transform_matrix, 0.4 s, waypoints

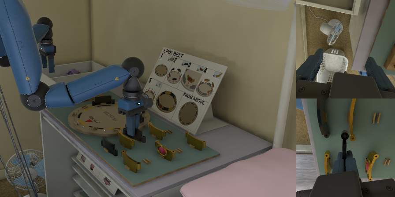R 408 -370 101, 0 -1 -100, 98 21 0, 7. L 418 466 123, 0 0 -100, 0 -100 0, 94. Base. Camera -216 -1350 648, 54 77 -34, 82 -57 2
right matrix: -0.213 0.977 0.005 0.408 0.977 0.213 -0.007 -0.370 -0.008 0.003 -1.000 0.101; gripper: 0.007
left matrix: 1.000 0.000 -0.001 0.418 0.000 -1.000 0.000 0.466 -0.001 0.000 -1.000 0.123; gripper: 0.094
base: 0.000 0.000 0.000

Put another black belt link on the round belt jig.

right matrix: -0.348 0.937 0.010 0.395 0.938 0.348 0.002 -0.286 -0.002 0.010 -1.000 0.101; gripper: 0.000
left matrix: 1.000 0.000 0.000 0.417 0.000 -1.000 0.000 0.467 0.000 0.000 -1.000 0.123
